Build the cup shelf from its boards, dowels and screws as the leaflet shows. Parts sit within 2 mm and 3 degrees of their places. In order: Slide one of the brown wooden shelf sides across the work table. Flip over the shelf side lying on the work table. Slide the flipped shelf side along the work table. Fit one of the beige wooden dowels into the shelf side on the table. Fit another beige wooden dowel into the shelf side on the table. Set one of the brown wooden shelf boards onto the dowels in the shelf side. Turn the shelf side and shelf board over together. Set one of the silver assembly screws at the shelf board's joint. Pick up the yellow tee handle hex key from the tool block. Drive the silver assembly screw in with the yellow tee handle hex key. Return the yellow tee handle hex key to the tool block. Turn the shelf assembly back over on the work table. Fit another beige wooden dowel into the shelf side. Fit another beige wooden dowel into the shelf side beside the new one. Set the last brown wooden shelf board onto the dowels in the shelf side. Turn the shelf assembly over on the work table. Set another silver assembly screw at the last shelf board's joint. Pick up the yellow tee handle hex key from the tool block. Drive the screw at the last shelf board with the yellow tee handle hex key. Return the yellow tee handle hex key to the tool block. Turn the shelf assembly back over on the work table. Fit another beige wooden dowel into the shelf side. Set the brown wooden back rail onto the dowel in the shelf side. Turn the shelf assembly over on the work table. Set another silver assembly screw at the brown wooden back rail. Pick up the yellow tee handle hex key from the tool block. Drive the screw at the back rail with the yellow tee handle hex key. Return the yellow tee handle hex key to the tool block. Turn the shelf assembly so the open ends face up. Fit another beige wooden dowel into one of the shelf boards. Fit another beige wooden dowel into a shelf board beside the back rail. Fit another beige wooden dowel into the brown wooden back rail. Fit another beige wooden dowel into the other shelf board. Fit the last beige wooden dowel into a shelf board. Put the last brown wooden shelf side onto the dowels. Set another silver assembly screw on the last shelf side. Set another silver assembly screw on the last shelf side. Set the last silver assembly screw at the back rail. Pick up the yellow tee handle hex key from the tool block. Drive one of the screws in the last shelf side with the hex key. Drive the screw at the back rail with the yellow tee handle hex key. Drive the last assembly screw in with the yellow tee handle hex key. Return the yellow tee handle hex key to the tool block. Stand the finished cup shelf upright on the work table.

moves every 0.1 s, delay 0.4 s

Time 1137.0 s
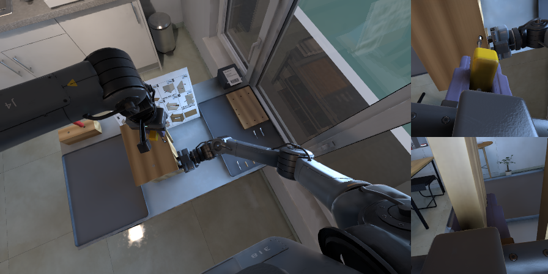C571 R452694279407501463463500593020e569640275 L460636301500600501600500493026e408544254

L500500500500493500500
L499500501500486500500e500500500
L499500501500484500500e502495499
L500499500500485500500e503492499
L500500499500491500500
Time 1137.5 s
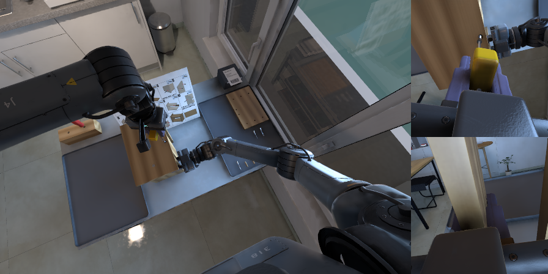C571 R452694279407501463463500593020e569640275 L460636301500600500600500493026e408543254

L500500500
hold
hold
L500500500500507500500
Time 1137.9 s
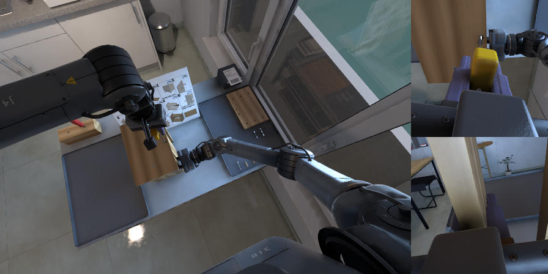C571 R452693279407501463463500593020e569640275 L460635301500600500599500516026e409541254

L500500499500514500500
L500500499500516500500e502494500
L501500500500515500500
L501500500500509500500
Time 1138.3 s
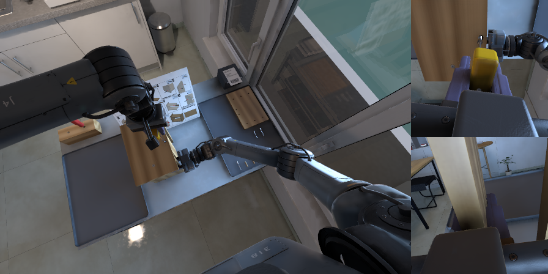C571 R452694279407501463463500593020e569640275 L460635301500600500599500517026e409542254

hold
hold
L499500499500501500500
L499501499500502500500
